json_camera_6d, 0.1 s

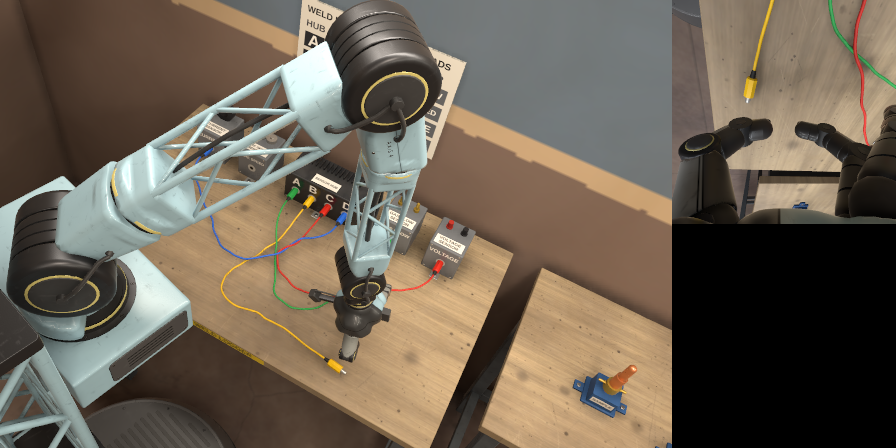R 47 242 1295, 1 57 82, 33 -78 54, 27, tips 0 -26 158, 30 125 156, 0 24 160, -30 125 157. Base. Camera 1227, 13 -62 -77
{"arm": {"position": [0.047, 0.242, 1.295], "rotation": [-0.945, -0.260, 0.197, 0.326, -0.779, 0.536], "gripper": 0.027, "thumb": [0.000, -0.026, 0.158], "index": [0.030, 0.125, 0.156], "middle": [0.000, 0.024, 0.160], "ring": [-0.030, 0.125, 0.157]}, "base": [0.000, 0.000, 0.000]}

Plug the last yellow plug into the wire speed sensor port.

{"arm": {"position": [0.012, 0.273, 1.289], "rotation": [-0.857, -0.398, 0.327, 0.515, -0.653, 0.556], "gripper": 0.027, "thumb": [0.000, -0.026, 0.158], "index": [0.030, 0.125, 0.156], "middle": [0.000, 0.024, 0.159], "ring": [-0.030, 0.125, 0.157]}, "base": [0.000, 0.000, 0.000]}
